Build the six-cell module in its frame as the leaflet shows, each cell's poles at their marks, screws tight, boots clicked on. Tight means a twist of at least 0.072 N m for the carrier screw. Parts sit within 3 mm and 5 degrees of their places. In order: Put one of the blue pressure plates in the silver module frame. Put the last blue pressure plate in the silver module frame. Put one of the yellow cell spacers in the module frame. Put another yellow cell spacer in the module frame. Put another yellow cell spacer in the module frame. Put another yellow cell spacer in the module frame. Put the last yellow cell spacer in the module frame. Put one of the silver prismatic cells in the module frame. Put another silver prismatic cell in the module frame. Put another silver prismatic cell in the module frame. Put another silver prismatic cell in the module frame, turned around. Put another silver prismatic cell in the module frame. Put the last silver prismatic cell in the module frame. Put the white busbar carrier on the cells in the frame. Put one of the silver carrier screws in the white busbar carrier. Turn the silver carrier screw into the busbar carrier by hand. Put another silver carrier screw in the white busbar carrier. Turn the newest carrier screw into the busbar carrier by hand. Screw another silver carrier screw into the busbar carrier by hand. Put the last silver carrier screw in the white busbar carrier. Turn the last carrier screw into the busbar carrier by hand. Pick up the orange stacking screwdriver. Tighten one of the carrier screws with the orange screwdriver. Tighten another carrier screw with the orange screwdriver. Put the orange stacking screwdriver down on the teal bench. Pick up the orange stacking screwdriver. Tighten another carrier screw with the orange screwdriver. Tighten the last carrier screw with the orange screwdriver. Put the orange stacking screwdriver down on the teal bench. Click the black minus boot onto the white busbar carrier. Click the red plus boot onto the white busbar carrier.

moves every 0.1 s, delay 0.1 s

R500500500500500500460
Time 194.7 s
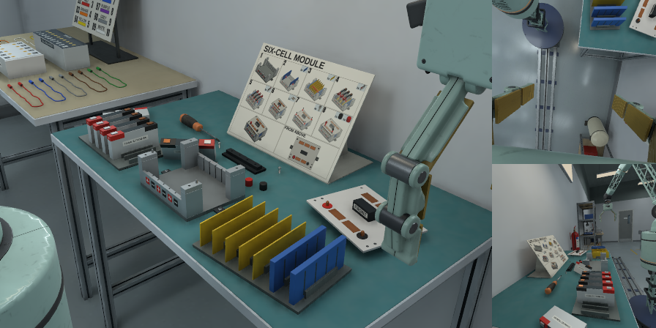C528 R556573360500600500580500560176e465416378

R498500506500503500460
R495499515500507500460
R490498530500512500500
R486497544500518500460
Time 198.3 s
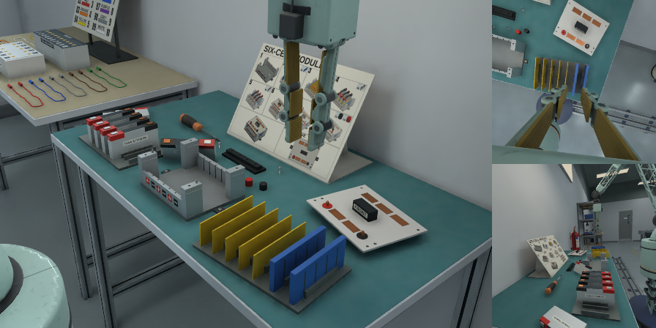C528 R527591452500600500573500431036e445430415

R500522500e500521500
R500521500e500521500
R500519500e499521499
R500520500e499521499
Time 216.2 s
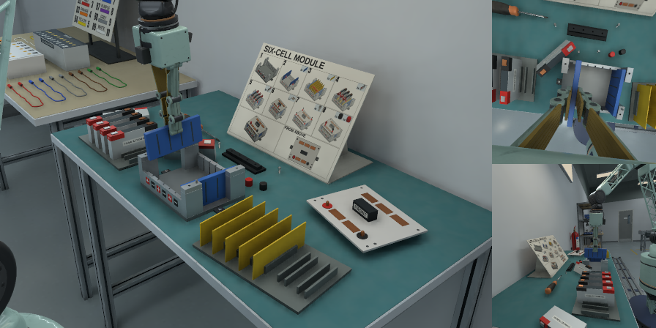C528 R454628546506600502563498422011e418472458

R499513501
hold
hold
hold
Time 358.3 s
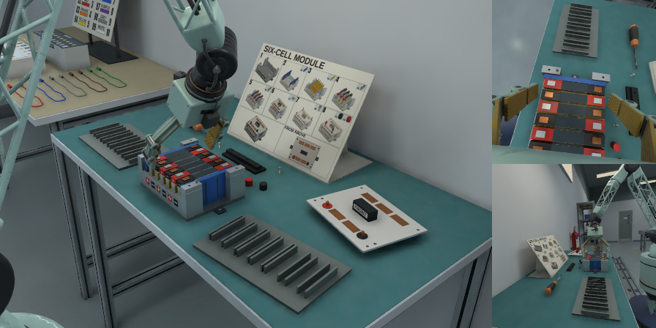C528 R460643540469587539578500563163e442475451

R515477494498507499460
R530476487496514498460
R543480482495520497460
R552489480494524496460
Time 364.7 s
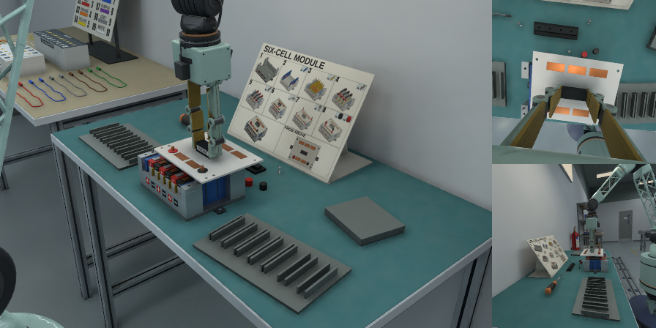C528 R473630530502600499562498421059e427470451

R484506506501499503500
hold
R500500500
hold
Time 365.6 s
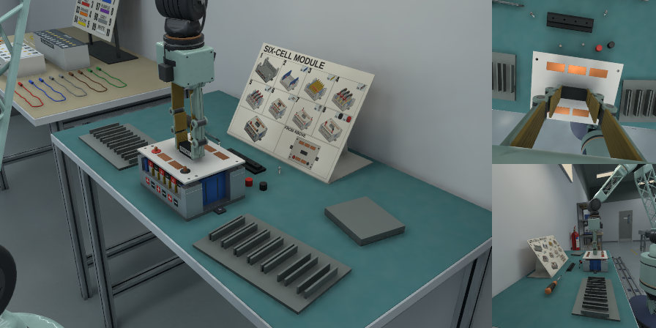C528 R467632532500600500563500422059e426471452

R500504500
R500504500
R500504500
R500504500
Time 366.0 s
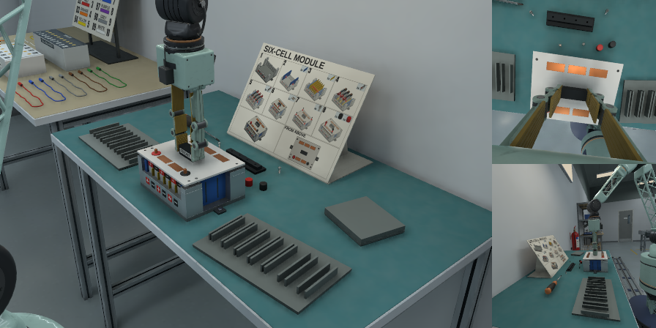C528 R467634532500600500563500422059e427472453

R500504500
R500504500
R501504500
R500499500500500500500
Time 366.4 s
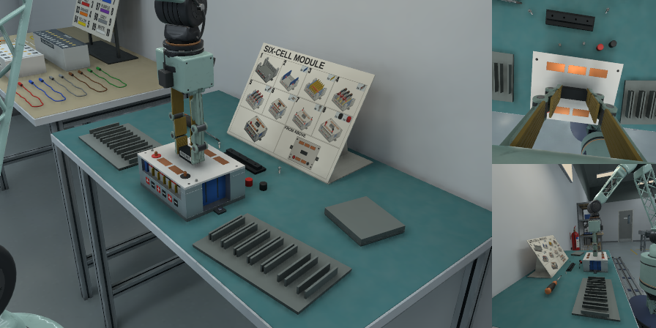C528 R467635532500600500563500422059e427472454

hold
hold
R501500501
hold
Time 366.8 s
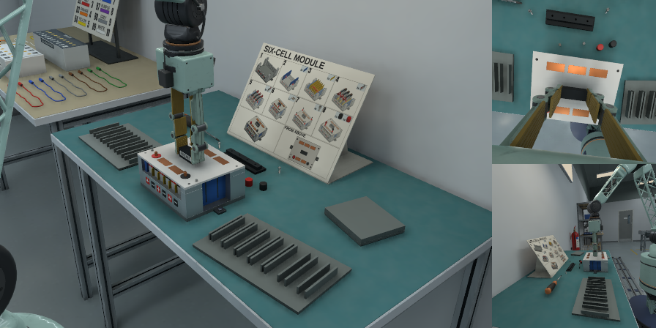C528 R467635532500600500563500422059e427472454

hold
R500499500
hold
hold
hold
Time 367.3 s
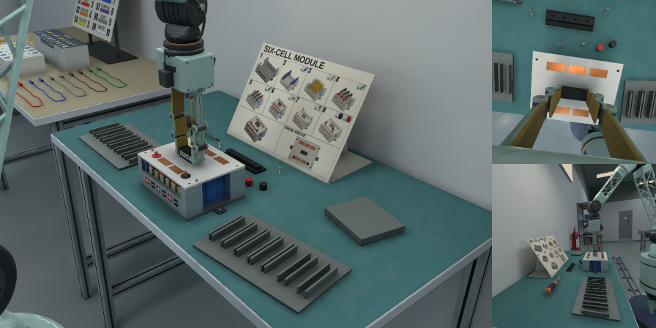C528 R467635532500600500563500422059e427472453

R500500500500500500515
R500500500
hold
hold
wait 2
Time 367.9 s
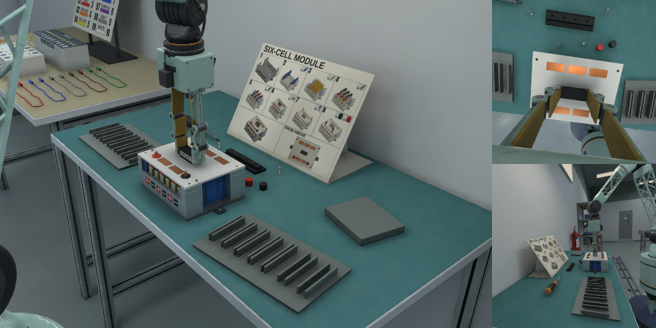C528 R467635532500600500563500422073e427472454

hold
R501491500
R502481501500500500460
R511475508500500500460
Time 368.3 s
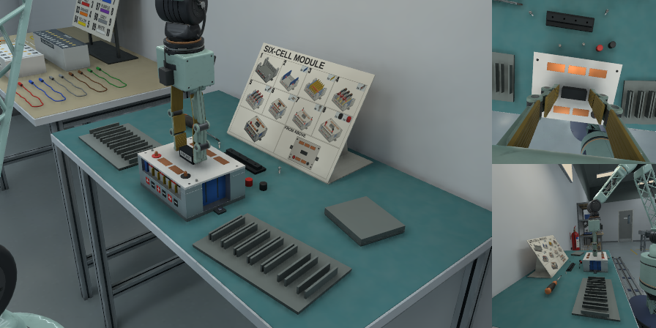C528 R467631532500600500563500422075e426471451

R523478517499500500460
R536486525499500501460
R544495530500500500470
R547504532500500500500
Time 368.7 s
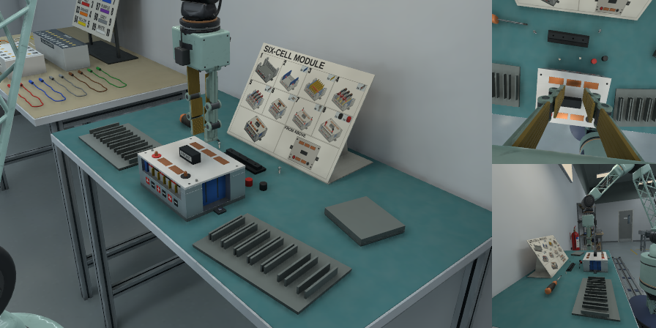C528 R481624541500600500563500422035e432474456

R544509530
R534520523
R521533514
R509545506
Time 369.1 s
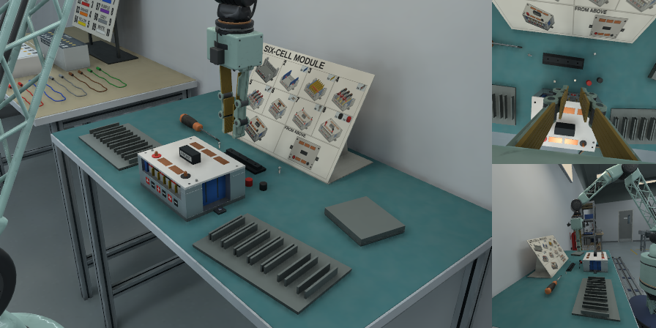C528 R495632551498600499563500422030e443483468

R503550501
R500543499
R500531500
R500516500
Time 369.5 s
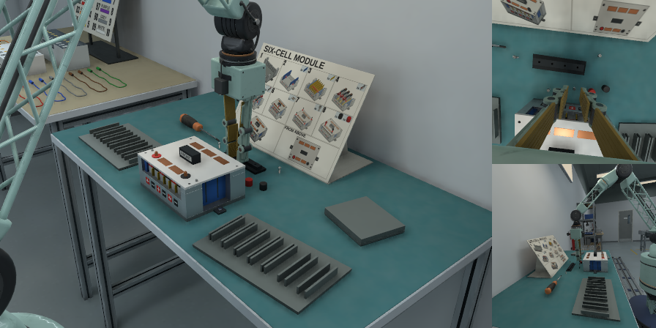C528 R496649551499600499563500422030e448489475

hold
hold
hold
R499508499
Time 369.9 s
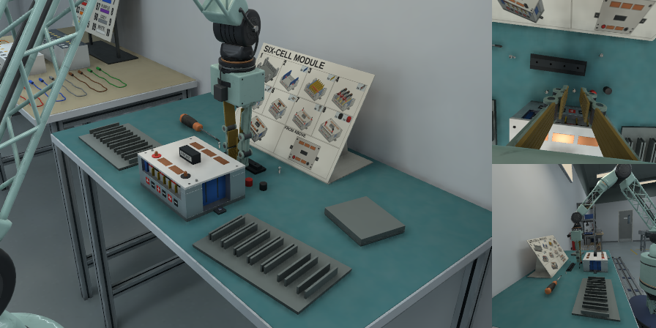C528 R496651551500600500563500422030e448490476

R499514498
R500516499
R500512499500500500470
R500506500
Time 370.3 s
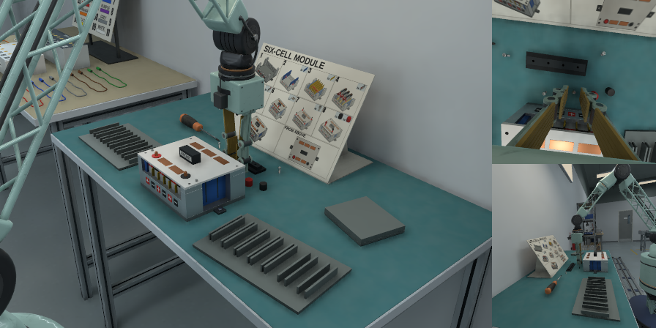C528 R496656551500600500563500422029e450492478

hold
hold
hold
hold
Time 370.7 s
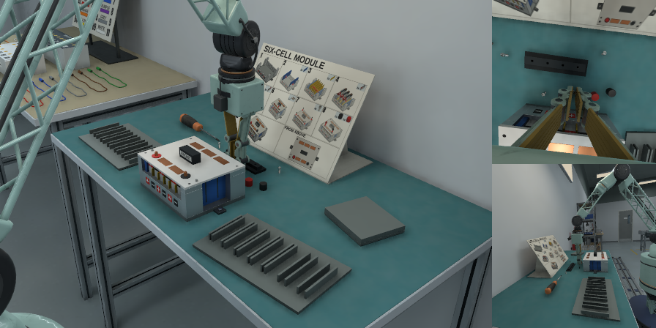C528 R496657551500600500563500422008e450492478

R500499500
R500490500
R500477500
R499461500
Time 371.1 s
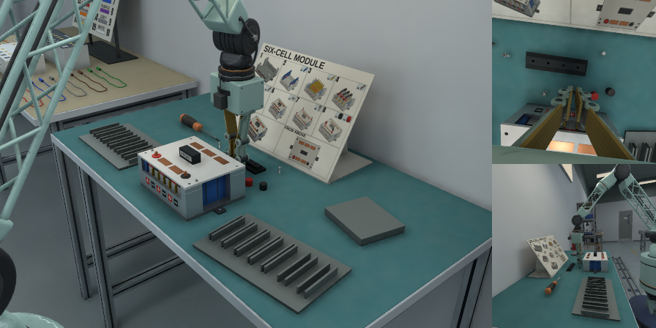C528 R496653551500600500563500422008e448490476

R497451501500499500500
R487451505499495500500
R475459509499490500500
R461475515499484500500
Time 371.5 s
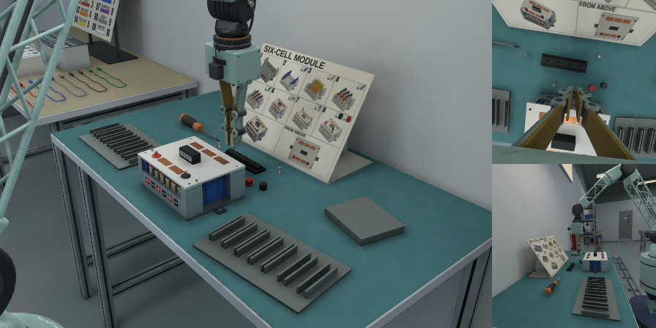C528 R490633553501600501568500427008e440482468

R452488517499481501500
R449499518499480501500
R452504517499481501500
R464509513500486502500
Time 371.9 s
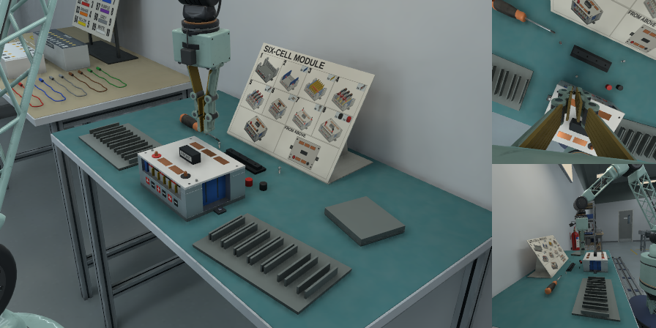C528 R470630560502600499586498449008e429480470

R479512508501491502500
R491509503
hold
R500500500500500501500
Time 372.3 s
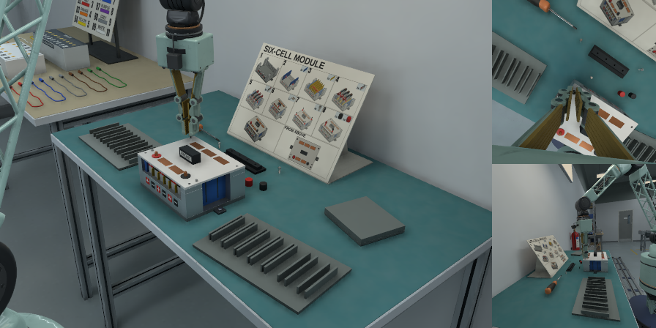C528 R465633562501600500590499456008e428481472

hold
R500501500
hold
hold
hold
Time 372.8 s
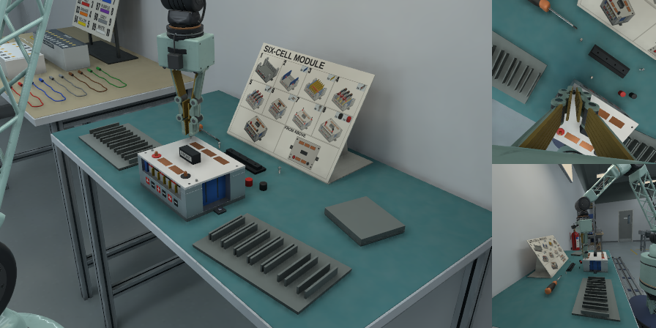C528 R465634562500600500590500456008e428481472

R500502500
R500505500
R500506500
R500505500
R500504500
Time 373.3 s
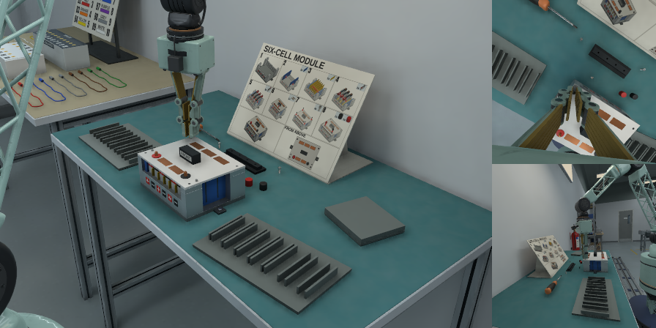C528 R465635562500600500590500456008e428482473

R500504500
R500503500
R500503500
R500500500
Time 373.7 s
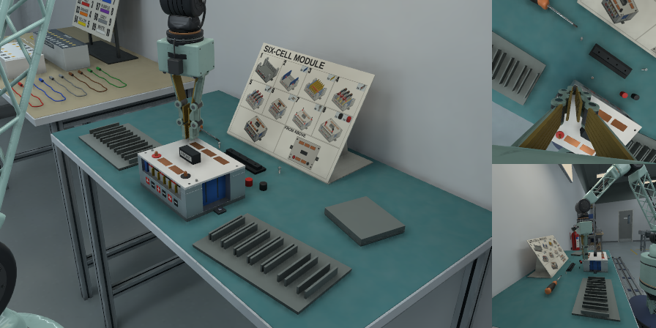C528 R464637562500600500590500456008e429482474

hold
hold
hold
hold
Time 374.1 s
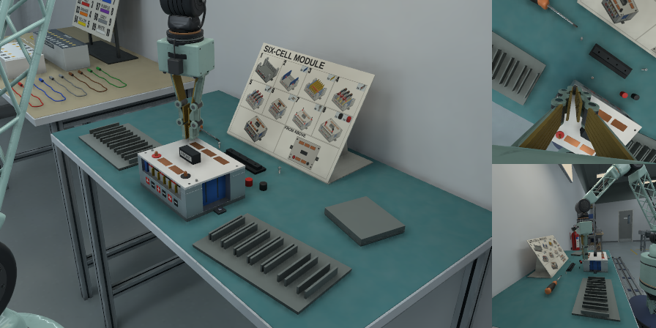C528 R464637562500600500590500456007e429482474

hold
R500500500500516500500
R500500500500533500500
R500500500500540500500
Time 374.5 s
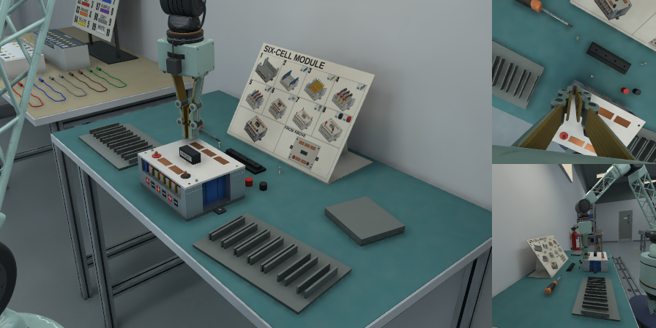C528 R464637562500600500577500436008e429482474

R500500500500540500500
R500500500500539500500
R500500500500539500500
R500500500500539500500
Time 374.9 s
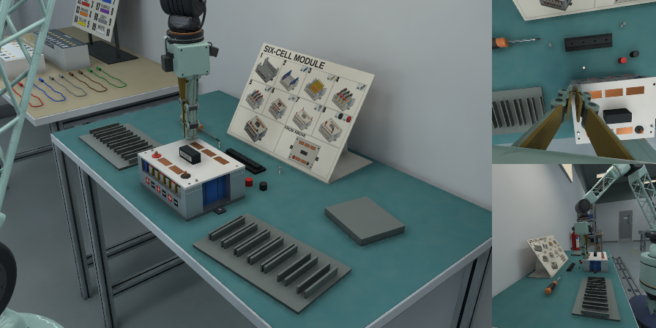C528 R465637562500600500529500404008e429482474

R500500500500538500514
R500500500500524500503
R499500501500509500500
R495501501
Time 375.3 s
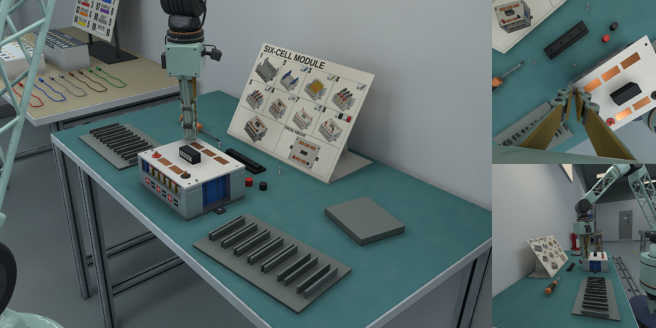C528 R464636562500600500492500400015e429482474

R491503501
R491502500
R495501500
R498500500
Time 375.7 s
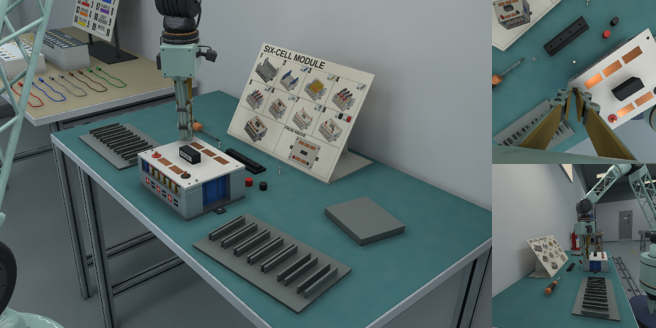C528 R461637562500600500493500400011e427482474

hold
hold
R500500495
R500500491
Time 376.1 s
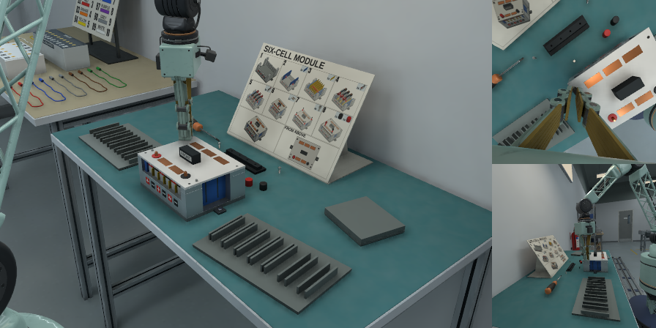C528 R461637562500600500493500400012e427482474

R506500492
R512500493
R517501493499500500500
R517501494
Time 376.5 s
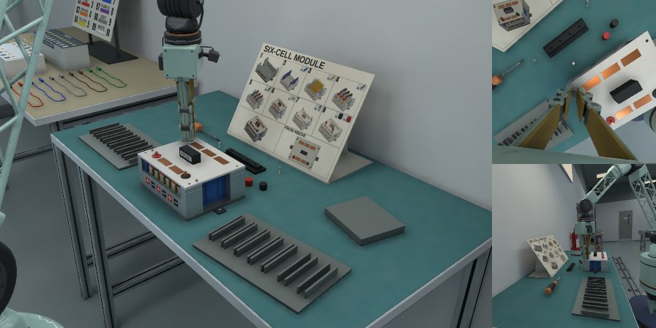C528 R465637561500600501493501400014e429481472

R512501503498500500507
R505501511498500499500
R496500512
R488500509
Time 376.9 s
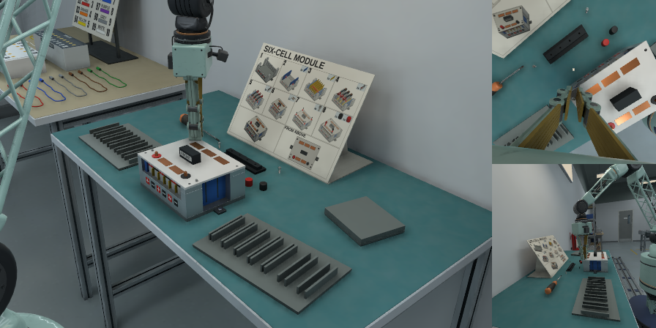C528 R468637562500600498493498400015e431484476

R483501507
R482501505
R487501497
R494501490
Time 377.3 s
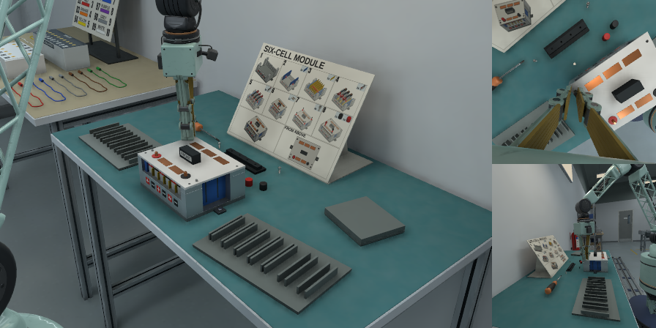C528 R462637562501600499493499400012e427482475

R504500488
R512500492
R517501493
R518501496
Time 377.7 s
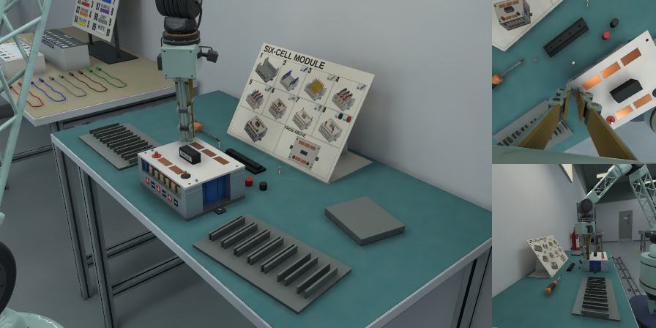C528 R465637561500600501493501400015e428481473

R512501503
R506501512
R496500512
R488500509
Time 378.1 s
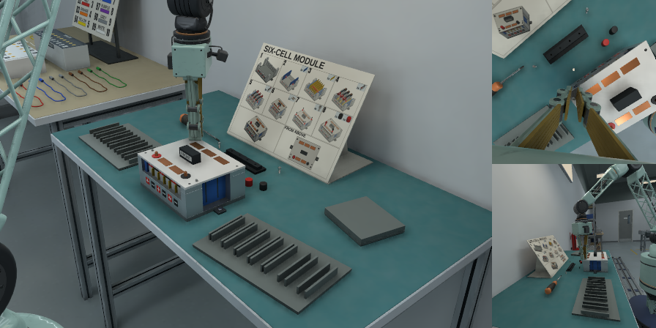C528 R468637562500600498493498400015e431484476

R482501507
R483501505
R487501497
R494501489
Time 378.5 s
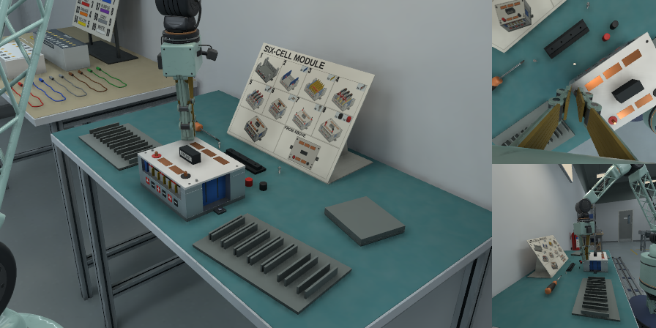C528 R462637562502600499493499400012e427482474

R503500489
R511500492
R517500493
R518501495
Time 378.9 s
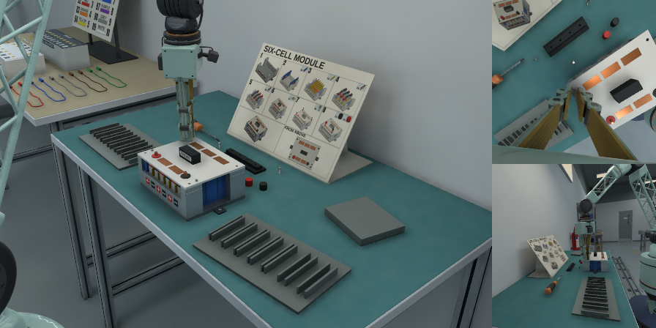C528 R465637561499600501493501400015e429481472

R512502504
R505501512
R496501512
R488501509
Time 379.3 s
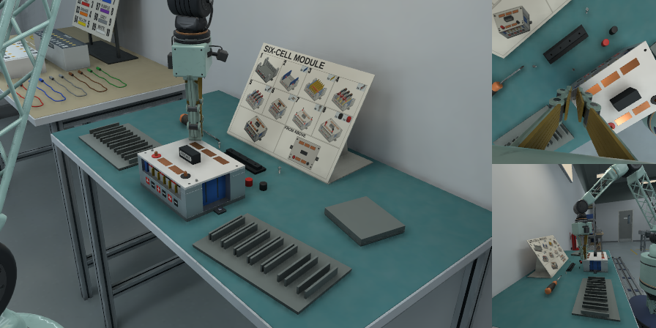C528 R468637562500600497493497400015e431484476

R483501507
R482501505
R488501497
R495501489
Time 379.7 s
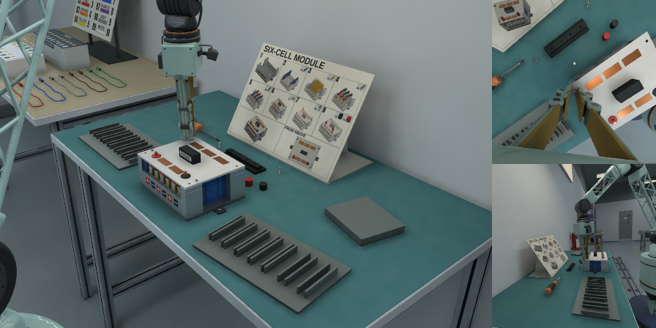C528 R462637562502600499493499400013e427482475

R504500488
R512500492
R517501494
R517501495
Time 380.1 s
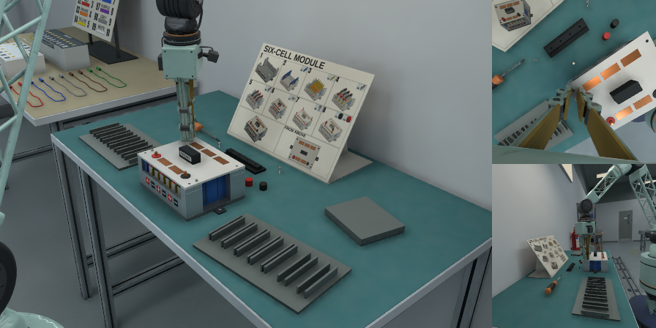C528 R465637561500600502493502400015e429481472

R511501503
R504501512
R496501512
R488501509
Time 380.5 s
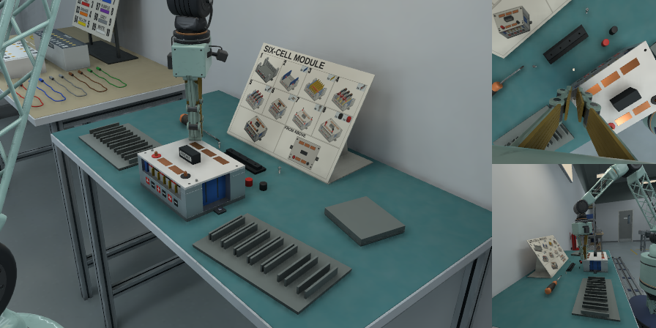C528 R468637562500600497493498400015e431484476

R483501507
R482501506
R487501497
R494501489
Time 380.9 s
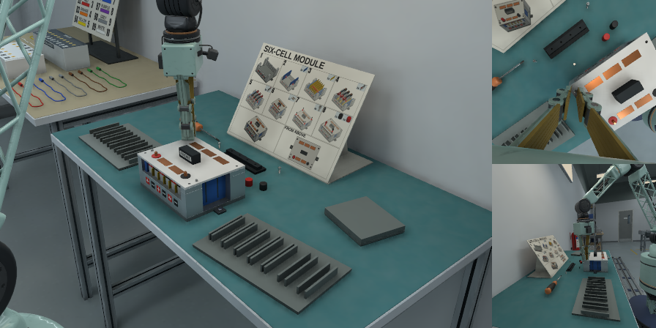C528 R462637562502600499493499400013e427482475

R503500488
R511500492
R517501494
R517501496
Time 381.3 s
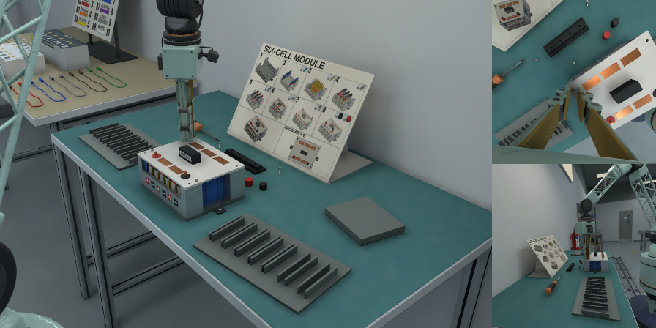C528 R465637561500600502493502400015e428481472

R511501503
R506501511
R496502513
R489501508
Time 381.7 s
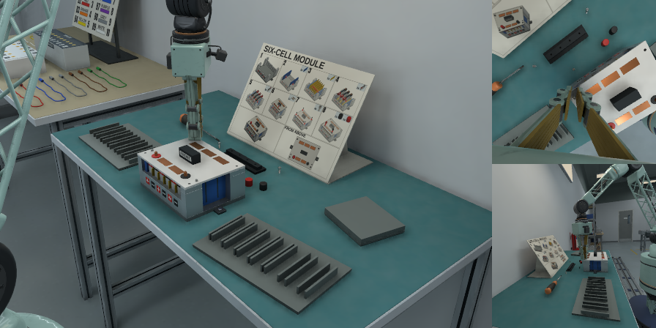C528 R468637562500600497493497400015e431484476

R483501502
R481501497
R486501499
R494501500
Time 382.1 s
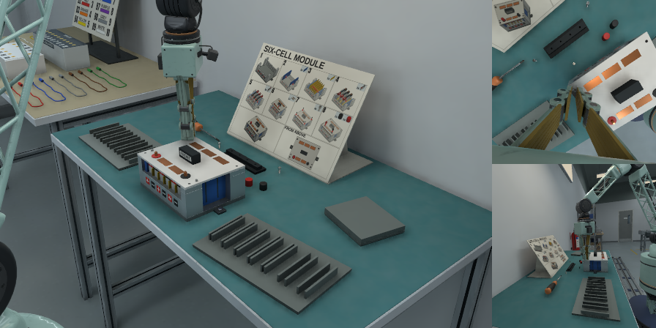C528 R461637562501600500493500400011e427482474

hold
hold
hold
R504491500500498500500
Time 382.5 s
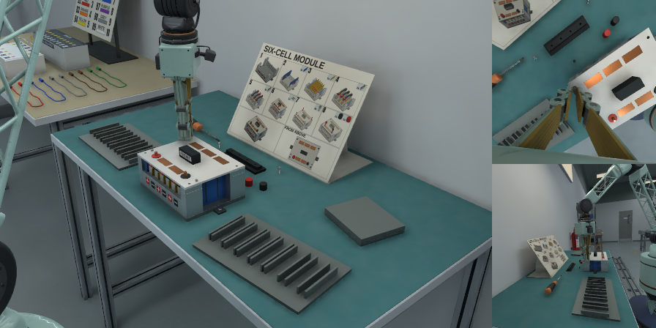C528 R461637562500600500493500400011e427482474

R510482501500493500519
R524480501500483500500
R538490502500474500500
R542506503500472501500
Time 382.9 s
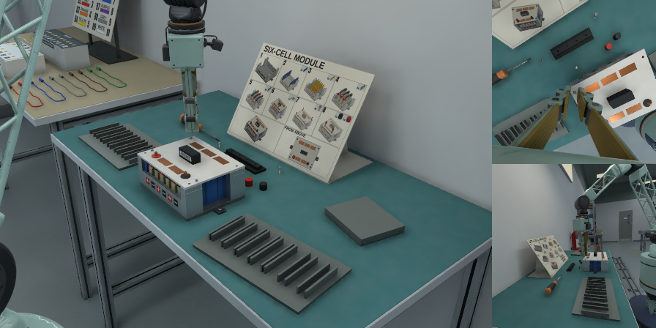C528 R471631563500600500516500401030e430482472

R536521503500476500500
R523537502500484499500
R511545500500492499500
R504539500
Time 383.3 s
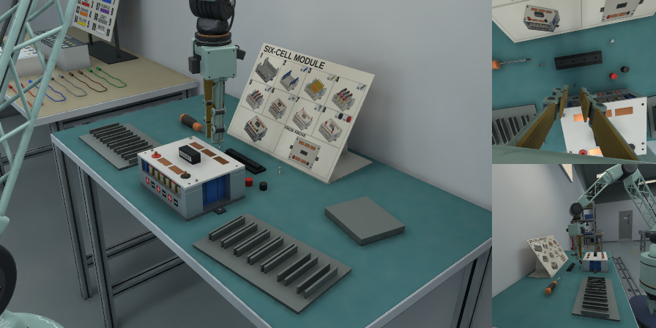C528 R481644563499600500540500408030e439489479

R501527499
R499513499501500498500
hold
hold
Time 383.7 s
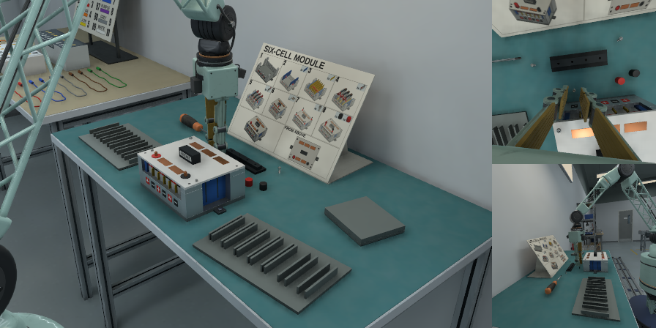C528 R481651563500600500541500409030e441491482

hold
R500507500
R500513500
R500516500
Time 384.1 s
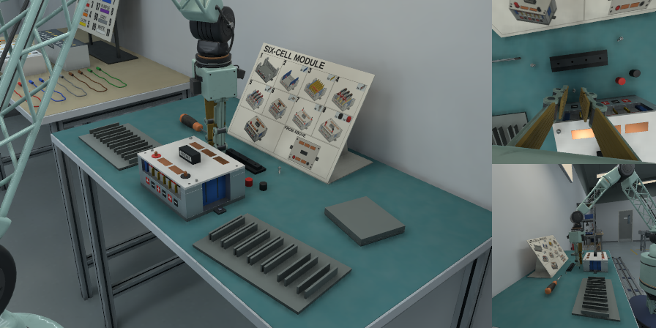C528 R481654563500600500540500409030e441492483

R500512500
R500507500
hold
hold
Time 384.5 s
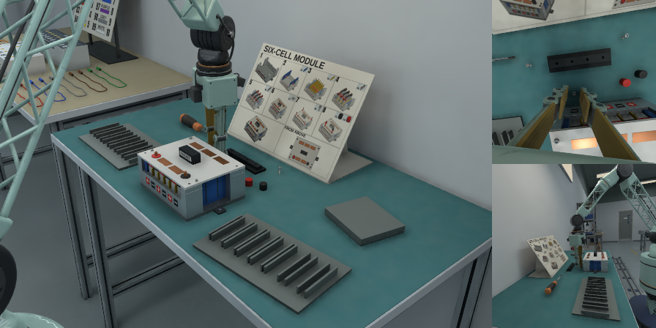C528 R481657563500600500540500409030e442494485

R500500500500500500470
hold
hold
hold
